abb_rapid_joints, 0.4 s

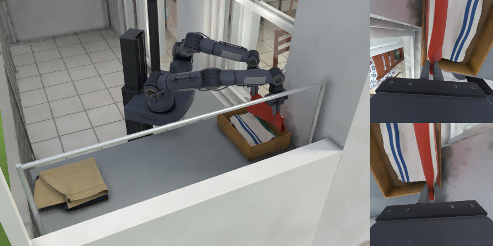R joints 1 65 39 46 129 -77 -107, 672 -81 1012, 13 13 -98, 70 70 18, 13. L joints -63 74 -80 83 48 68 -57, 533 59 1013, 13 12 -98, -69 -70 -17, 9. Torso joints 568. Base. Camera 765 -1731 2143, -27 75 -60, 94 33 0
T_ROB_R: MoveAbsJ [1.3,65.1,38.7,45.8,129.4,-77.0,-107.0], vmax, fine, tool0;
T_ROB_R: g_MoveTo 13.0;
T_ROB_L: MoveAbsJ [-63.3,74.0,-79.8,83.5,48.2,67.6,-56.9], vmax, fine, tool0;
T_ROB_L: g_MoveTo 8.6;
Set_torso [568.0];
Set_base [0.0,0.0,0.0];

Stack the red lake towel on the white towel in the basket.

T_ROB_R: MoveAbsJ [1.9,66.4,38.5,46.5,128.8,-75.0,-106.7], vmax, fine, tool0;
T_ROB_R: g_MoveTo 7.3;
T_ROB_L: MoveAbsJ [-62.4,75.0,-78.3,84.3,49.0,65.3,-57.3], vmax, fine, tool0;
T_ROB_L: g_MoveTo 4.2;
